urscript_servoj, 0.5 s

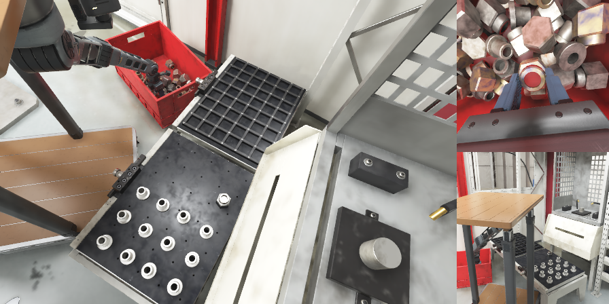R joints -90 51 117 39 99 37 9, 533 500 144, 11 7 -99, 49 -87 -1, 43. Torso joints 13. Camera 600 -592 1342, 20 45 -87, 97 -21 11
servoj([-1.5773, 0.8917, 2.0433, 0.6764, 1.7206, 0.6510, 0.1592])
rq_move(137)
set_torso([0.013])

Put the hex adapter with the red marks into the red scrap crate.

servoj([-1.5806, 0.8953, 2.0382, 0.6808, 1.7077, 0.6671, 0.1712])
rq_move(94)
